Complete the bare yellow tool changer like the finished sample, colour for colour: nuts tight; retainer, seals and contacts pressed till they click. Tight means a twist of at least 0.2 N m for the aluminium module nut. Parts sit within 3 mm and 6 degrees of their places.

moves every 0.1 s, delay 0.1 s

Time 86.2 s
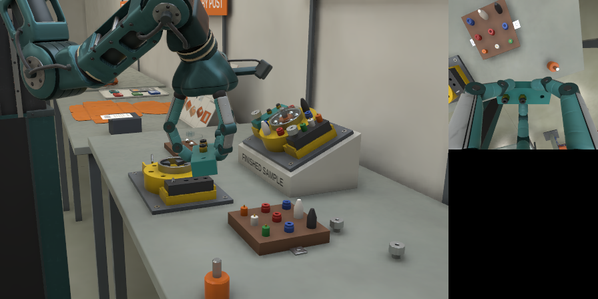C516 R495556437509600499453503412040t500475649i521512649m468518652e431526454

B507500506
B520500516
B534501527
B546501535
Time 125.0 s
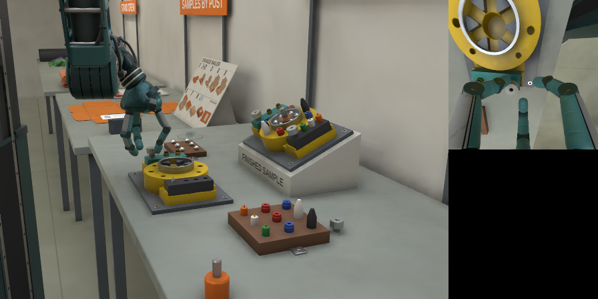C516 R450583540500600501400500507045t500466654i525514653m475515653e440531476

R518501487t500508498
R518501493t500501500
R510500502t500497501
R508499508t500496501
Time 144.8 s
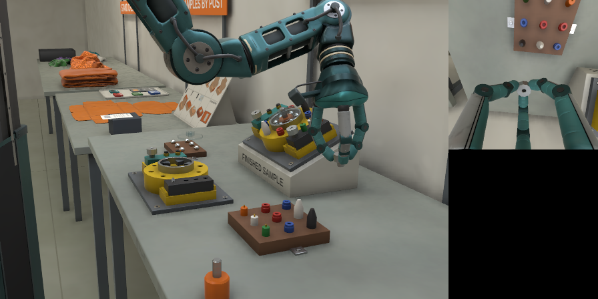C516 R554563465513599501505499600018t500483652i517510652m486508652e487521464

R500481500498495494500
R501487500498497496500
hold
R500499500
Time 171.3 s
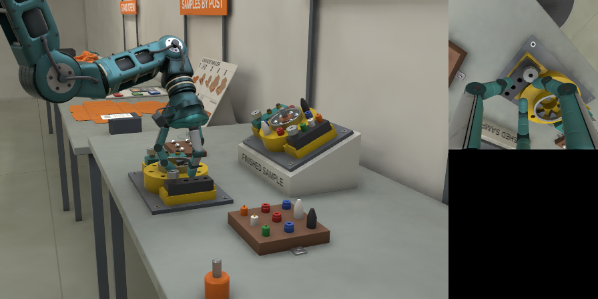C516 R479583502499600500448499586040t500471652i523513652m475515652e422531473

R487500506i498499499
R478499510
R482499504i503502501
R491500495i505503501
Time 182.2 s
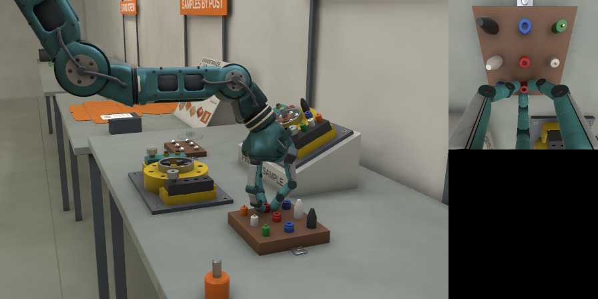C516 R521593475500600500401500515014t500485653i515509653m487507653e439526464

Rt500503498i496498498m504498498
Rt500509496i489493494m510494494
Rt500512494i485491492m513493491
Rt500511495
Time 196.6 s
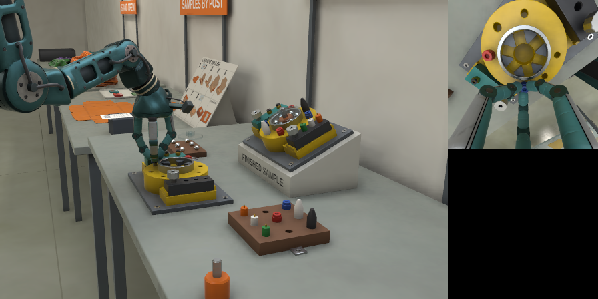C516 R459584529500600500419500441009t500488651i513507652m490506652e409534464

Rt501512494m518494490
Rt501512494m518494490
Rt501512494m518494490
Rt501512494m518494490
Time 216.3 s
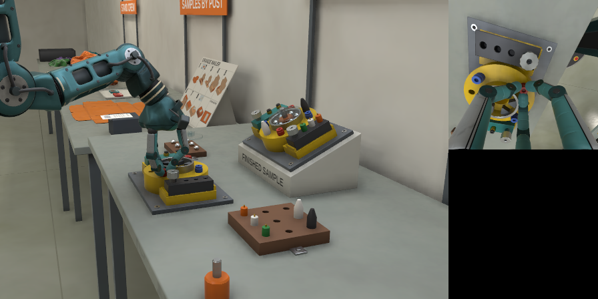C516 R467586509500600500401500490010t500488652i511507652m487507651e405534459

Rt501511495i484489490m515494492
R501500500t501511495i484489490m516494492
Rt501511495i484489490m515494492
Rt501510495i484489490m515494492
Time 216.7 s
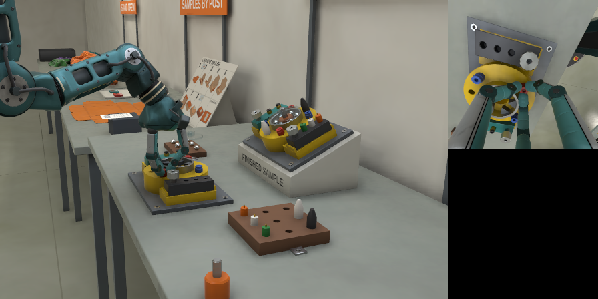C516 R467586509500600500401500490010t500488652i511506652m487507652e405534459

Rt501510494i484489489m515494491
Rt501507496i489492493m511496494
Rt500502499i497498498m503499499
R500501500t500499500i501500500m499500500
Rt500499500i501501500m499501500
Rt500498500i501501500m498501500
Rt500498500i502501500m498501500
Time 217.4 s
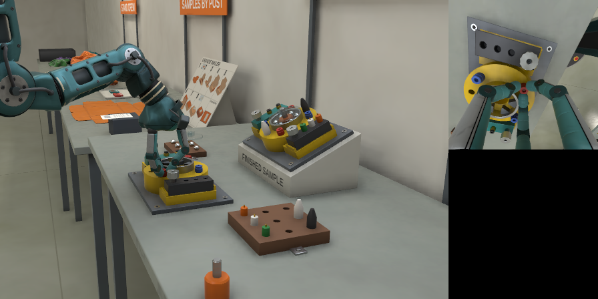C516 R467586509500600500401500490014t500486652i513508652m485508652e405534459

Rt500493500i506503500m495503500
Ri507504500m495503500
Ri505503500m496502500
Rt500497500i502501500m499501500
hold
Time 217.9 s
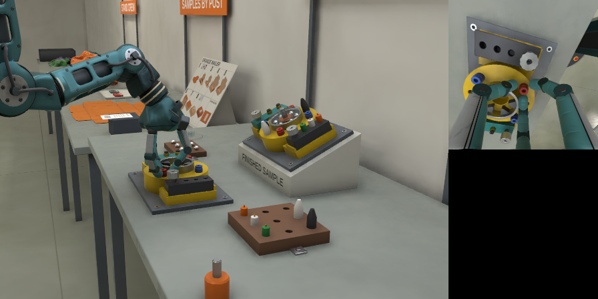C516 R467587509500600500401500490026t500479652i519511652m481511652e405534459

hold
Rt500500501m500500501
hold
R500497500
R500487499
R502478494500501500500
R507474479500506500500
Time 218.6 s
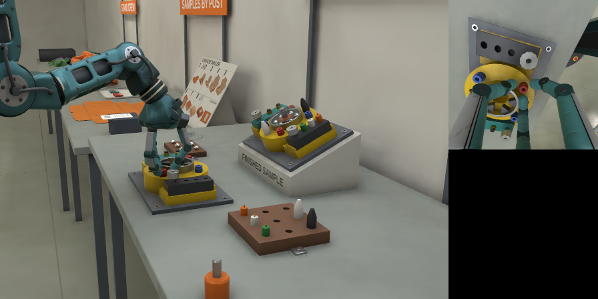C516 R467584509500600500401500490028t500478653i519511652m480511653e405534459

R511476462500510500500
R514483451500513500500
R516491446499515500500
R518495443499516500500
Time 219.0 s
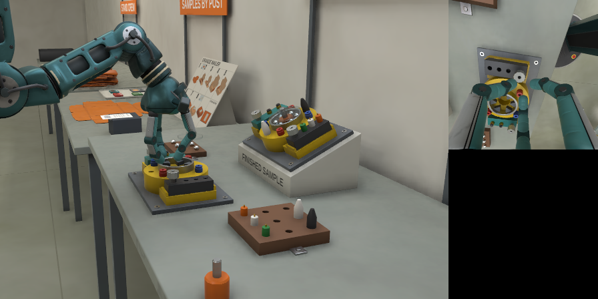C516 R471574495500600501400500503028t500478653i519511652m480511653e403534456

R518497443499515500500
R519498443499515500500
R519499443499516500500
R518499443499516500500
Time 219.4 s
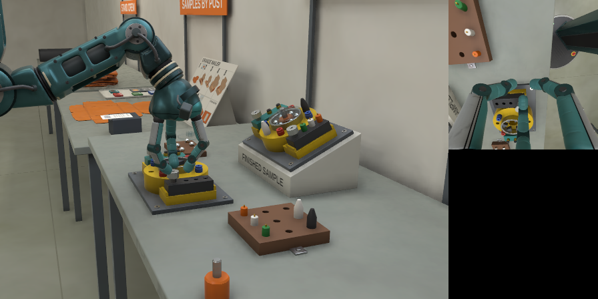C516 R479573470500600501403499526027t500478653i519511652m480511653e401534456

R517499443499515500500
R518498443499515499500
R518498443498516499500
R518498443498516500500
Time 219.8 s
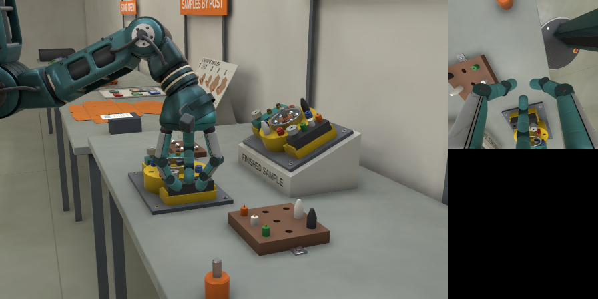C516 R486572446500600501412499547027t500478653i519511652m480511653e408534457

R518498444499515500500
R518501446499514500500
R516504450499514500500
R513509459499512500500
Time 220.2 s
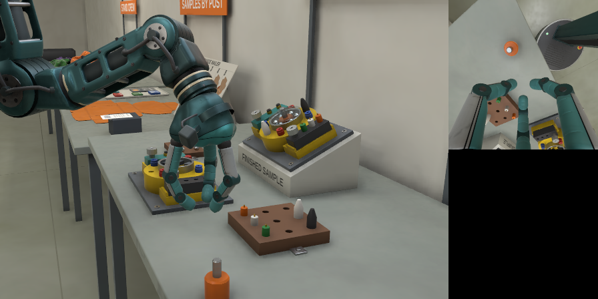C516 R493572422500600501425499566027t500478653i519511652m480511653e420533452

R510513469499508500500
R505515484499504499500
R501513495
R500508500
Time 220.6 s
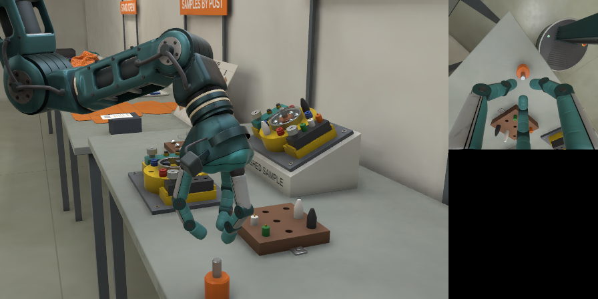C516 R498577408500600501434499575027t500478653i519511652m480511653e427531447

R500503501499500500500
hold
R500500500
hold
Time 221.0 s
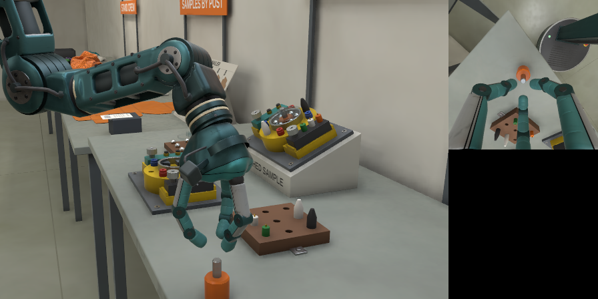C516 R498579408500600500434500575027t500478653i519511652m480511653e426531447

hold
R500501500
R500507500
R500514500
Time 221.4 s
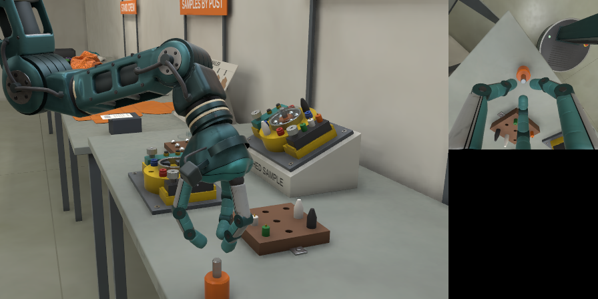C516 R498579408500600500434500575027t500478653i519511652m480511653e426531447

R500520500
R500521500
R500517500
R500511500t500504500i498499501m503498500
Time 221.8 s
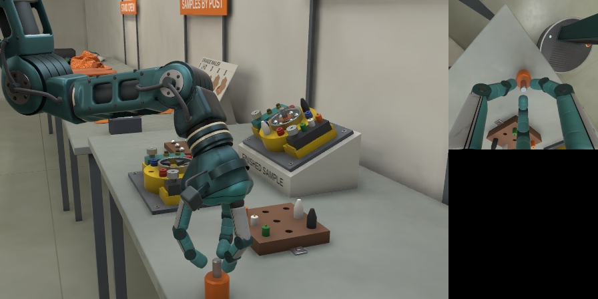C516 R498588408500600500434500575027t500478653i519511652m480511653e426531447

R500505500t500506500i496498501m505497500
R500502500i496498500
Rt500506500i495497500m505497500
Rt500506500i494497500m505497500
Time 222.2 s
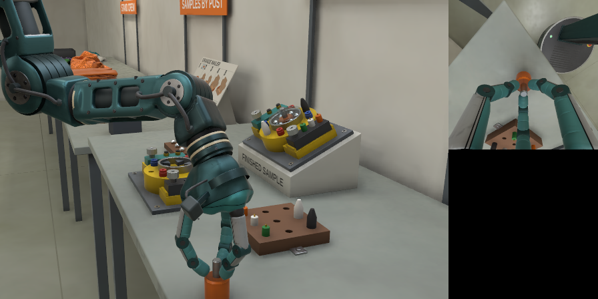C516 R498590408500600500434500575018t500484653i516509653m485509653e426531447

Rt500506500i495497500m505497500
Rt500506499i494497499m505497499
Rt500502499i497499499m502499499
Rt500511494i486492491m514492491
Rt500520487i475485481m525485481
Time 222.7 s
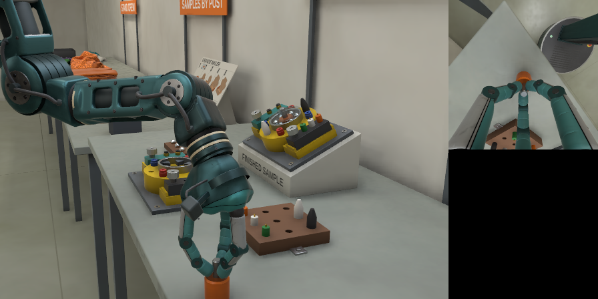C516 R498590407500600500434500575009t500488653i512507654m488507654e426531447

Rt500527482i468481473m532481473
hold
Rt500525484
Rt500524484i469482475
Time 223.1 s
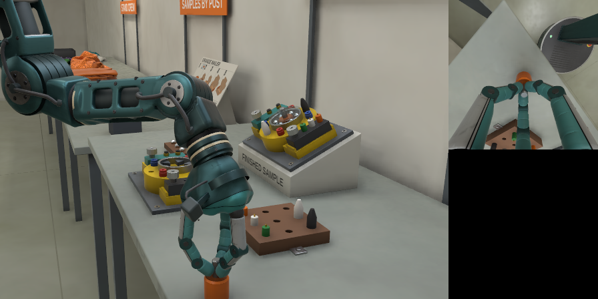C516 R498590408500600500434500575006t500490652i510506652m489506652e426531447

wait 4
R500498500
hold
hold
hold
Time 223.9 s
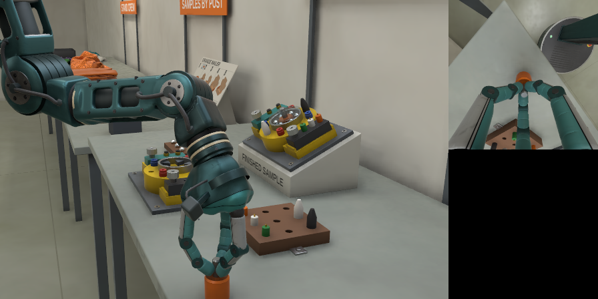C516 R498590408500600500434500575006t500490652i510506652m489506652e426531447

R499489502
R498479507
R495474521500499500500
R491473537
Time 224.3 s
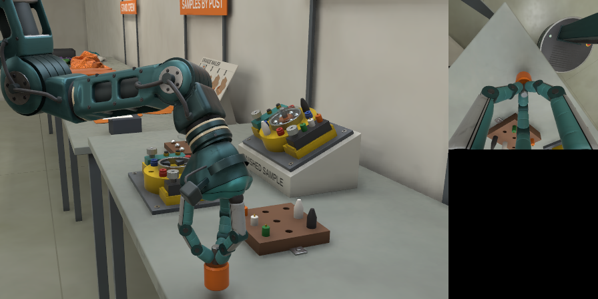C516 R497584410500600500434500575006t500490652i510506652m489506652e425531448

R489478550500498500500
R488484556501497500500
R487489558501497501500
R487490558
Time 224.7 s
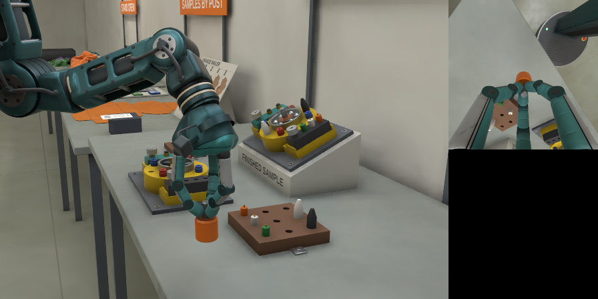C516 R493576431501600500432501573006t500490652i510506652m489506652e418533454

R487491558500498501500
R487491558501497501500
R488491558501497500500
R487491558501498500500
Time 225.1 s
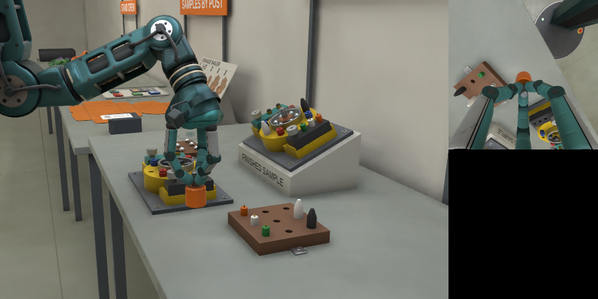C516 R487572457500600500429501570006t500490652i510506652m489506652e413534458

R487491558501498501500
R488491558501497501500
R488491558501497501500
R488491558501498501500
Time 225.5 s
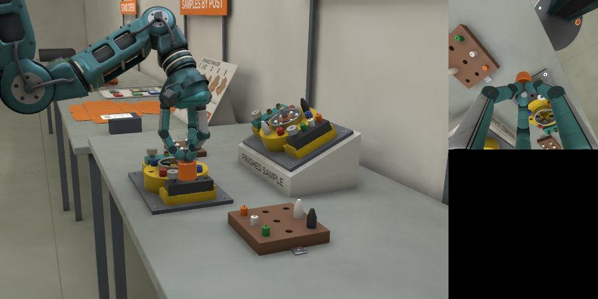C516 R482568482501600500426501567006t500490652i510506652m489506652e414534462

R488491559501498501500
R488491559500497500500
R487493557500497500500
R488498551501498501500
